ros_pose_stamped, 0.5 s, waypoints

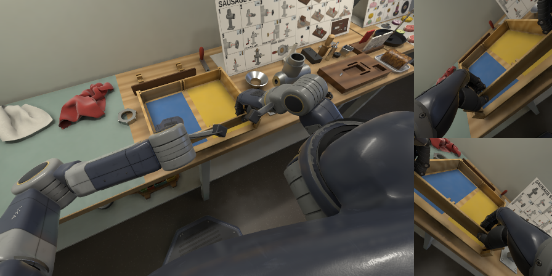R 379 -297 962, 7 2 -100, 99 14 7, 0, tips 16 41 123, 21 57 125, 4 55 124, -13 53 122, -27 54 109. L 382 -74 956, 7 -1 -100, -99 14 -7, 0, tips 15 -40 124, 21 -56 125, 4 -54 124, -13 -52 121, -28 -54 110. Base. Head -25 58. Camera 95 -31 1427, 48 -22 -85, -42 -91 0
right_pose: {position: {x: 0.3789, y: -0.2973, z: 0.9617}, orientation: {x: 0.657, y: 0.753, z: 0.028, w: 0.020}}
right_gripper: {position: 0.0000}
right_thumb: {thumb_x: 0.0163, thumb_y: 0.0411, thumb_z: 0.1231}
right_index: {index_x: 0.0209, index_y: 0.0569, index_z: 0.1251}
right_middle: {middle_x: 0.0042, middle_y: 0.0553, middle_z: 0.1243}
right_ring: {ring_x: -0.0128, ring_y: 0.0528, ring_z: 0.1216}
right_little: {little_x: -0.0275, little_y: 0.0539, little_z: 0.1091}
left_pose: {position: {x: 0.3821, y: -0.0735, z: 0.9562}, orientation: {x: -0.654, y: 0.756, z: -0.028, w: 0.023}}
left_gripper: {position: 0.0001}
left_thumb: {thumb_x: 0.0150, thumb_y: -0.0401, thumb_z: 0.1236}
left_index: {index_x: 0.0214, index_y: -0.0560, index_z: 0.1249}
left_middle: {middle_x: 0.0039, middle_y: -0.0543, middle_z: 0.1238}
left_ring: {ring_x: -0.0130, ring_y: -0.0521, ring_z: 0.1209}
left_little: {little_x: -0.0276, little_y: -0.0542, little_z: 0.1096}
base: {forward: 0.0000, left: 0.0000, turn_left: 0.000}
head: {pan: -0.437, tilt: 1.014}

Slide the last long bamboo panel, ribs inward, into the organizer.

right_pose: {position: {x: 0.3778, y: -0.2966, z: 0.9546}, orientation: {x: 0.657, y: 0.753, z: 0.027, w: 0.020}}
right_thumb: {thumb_x: 0.0172, thumb_y: 0.0671, thumb_z: 0.1101}
right_index: {index_x: 0.0199, index_y: 0.0399, index_z: 0.1171}
right_middle: {middle_x: 0.0046, middle_y: 0.0481, middle_z: 0.1210}
right_ring: {ring_x: -0.0117, ring_y: 0.0484, ring_z: 0.1194}
right_little: {little_x: -0.0275, little_y: 0.0538, little_z: 0.1091}
left_pose: {position: {x: 0.3822, y: -0.0735, z: 0.9543}, orientation: {x: -0.654, y: 0.755, z: -0.027, w: 0.024}}
left_gripper: {position: 0.0000}
left_thumb: {thumb_x: 0.0136, thumb_y: -0.0657, thumb_z: 0.1114}
left_index: {index_x: 0.0201, index_y: -0.0407, index_z: 0.1182}
left_middle: {middle_x: 0.0047, middle_y: -0.0461, middle_z: 0.1196}
left_ring: {ring_x: -0.0120, ring_y: -0.0481, ring_z: 0.1189}
left_little: {little_x: -0.0274, little_y: -0.0549, little_z: 0.1096}
head: {pan: -0.438, tilt: 1.012}
